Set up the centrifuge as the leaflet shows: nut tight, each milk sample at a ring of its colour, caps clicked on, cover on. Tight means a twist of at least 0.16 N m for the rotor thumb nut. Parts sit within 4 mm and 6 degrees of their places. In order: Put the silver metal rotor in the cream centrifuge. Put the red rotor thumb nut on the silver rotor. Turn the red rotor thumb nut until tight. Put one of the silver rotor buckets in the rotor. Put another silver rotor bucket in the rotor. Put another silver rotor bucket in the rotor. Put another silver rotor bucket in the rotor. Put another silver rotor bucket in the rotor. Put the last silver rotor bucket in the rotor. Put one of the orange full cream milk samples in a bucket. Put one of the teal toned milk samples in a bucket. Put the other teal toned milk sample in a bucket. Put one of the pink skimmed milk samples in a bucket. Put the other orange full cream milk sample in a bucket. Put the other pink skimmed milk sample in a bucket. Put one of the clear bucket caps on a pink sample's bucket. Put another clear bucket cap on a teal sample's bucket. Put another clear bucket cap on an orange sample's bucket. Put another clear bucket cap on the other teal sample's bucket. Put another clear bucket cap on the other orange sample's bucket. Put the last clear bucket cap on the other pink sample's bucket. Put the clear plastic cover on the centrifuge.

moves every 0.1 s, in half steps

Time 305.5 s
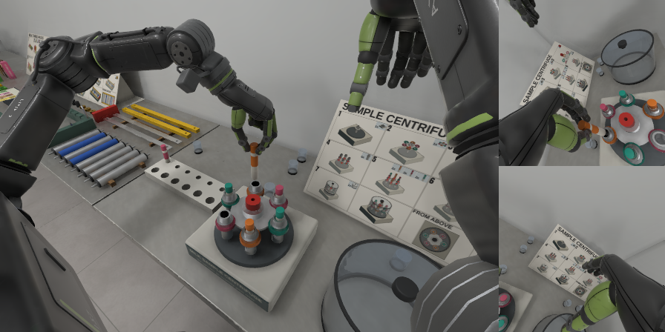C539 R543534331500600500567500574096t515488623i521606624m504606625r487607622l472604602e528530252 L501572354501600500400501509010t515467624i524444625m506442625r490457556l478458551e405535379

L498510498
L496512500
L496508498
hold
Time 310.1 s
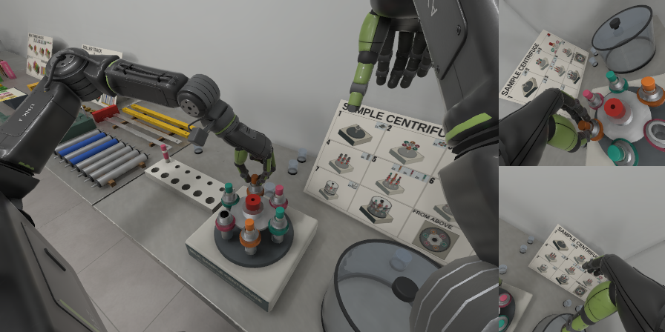C539 R543534331500600500567500574096t515488623i521606624m504606625r487607622l472604602e528530252 L502594354501600502400501509013t515469624i524442625m506441625r490457556l478458551e405541382

Lt500510500i500489500m500488500r500501502l500501501
Li500488500m500489500r500502504l501503503
Lt500504500m500493500r500501503l500501504
Li500496500r500501506l500501503
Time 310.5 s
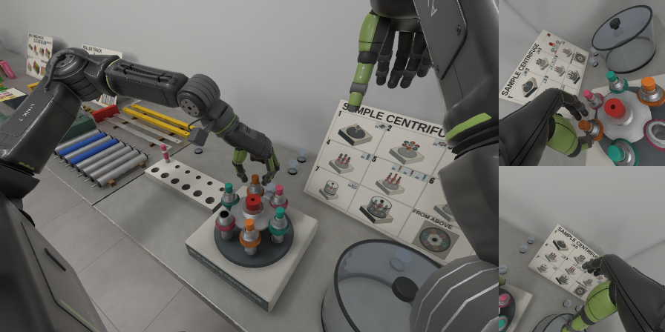C539 R543534331500600500567500574096t515488623i521606624m504606625r487607622l472604602e528530252 L502594354501600502400501509032t515477625i524430625m506430625r490459559l478460554e405541382

Ll500501505
Lr500501505
Lr500500502l501500504
Lr500500502l501500502
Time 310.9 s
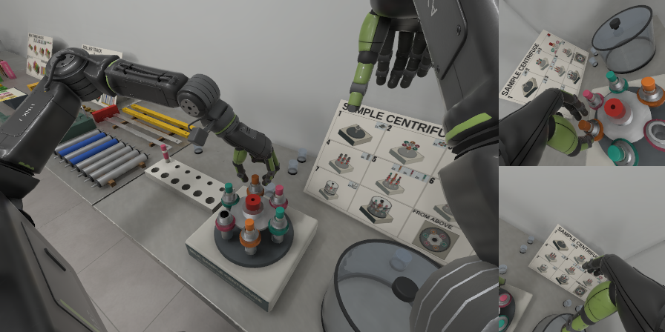C539 R543534331500600500567500574096t515488623i521606624m504606625r487607622l472604602e528530252 L502594354501600502400501509032t515476624i524430625m506430625r490460565l479461559e405541382

L498490500
L498480500
L496466500
L492454504
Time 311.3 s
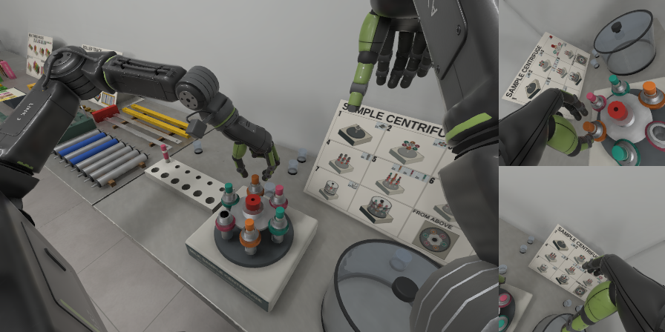C539 R543534331500600500567500574096t515488623i521606624m504606625r487607622l472604602e528530252 L501589354501600502400501509031t515476624i524430625m506430625r490460566l479461560e405540382

L475456516
L452472531
L435490548e433508520
L426498561
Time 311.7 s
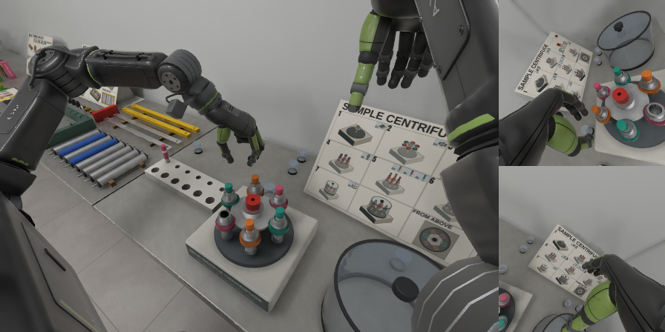C539 R543533331500600500567500574096t515488623i521606624m504606625r487607622l472604602e528530252 L491585362502600502400501509031t515476624i524430625m506430625r490460566l479461560e395540384

L422500567
L420500567498500502500
L422498565e425526511
L424498563
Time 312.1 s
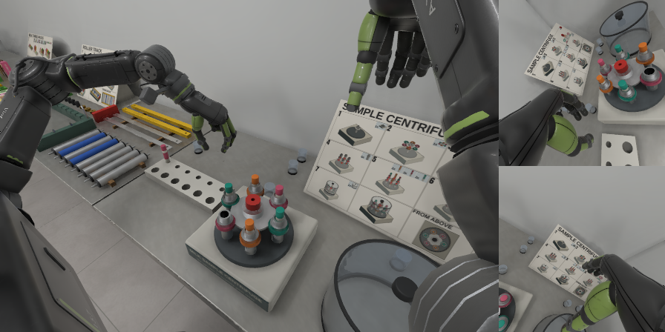C539 R543533331500600500567500574096t515488623i521606624m504606625r487607622l472604602e528530252 L475585377501600501400501509031t515476624i524430625m506430625r490460566l479461560e378546388

L424498563
L422500563
L422498565e435526494
L422498565498500502500
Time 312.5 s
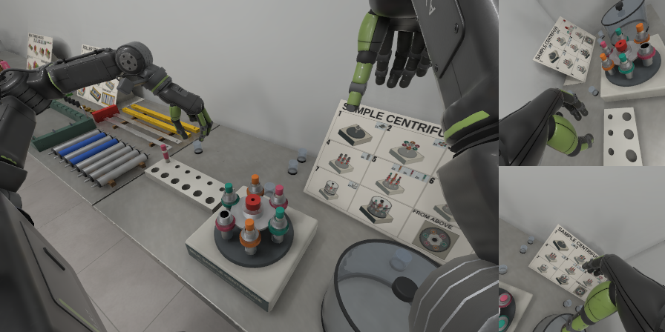C539 R543533331500600500567500574096t515488623i521606624m504606625r487607622l472604602e528530252 L458585391501600501400501509031t515476624i524430625m506430625r490460566l479461560e362553388

L422498565
L422500563
L422502563
L422500565
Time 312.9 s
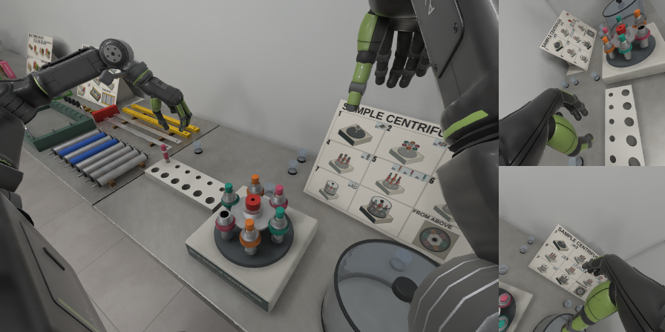C539 R543533331500600500567500574096t515488623i521606624m504606625r487607622l472604602e528530252 L441586405501600500400501509031t515476624i524430625m506430625r490460566l479461560e351559385

L424500567e469512488
L426502565
L433520556500500502500
L447548543
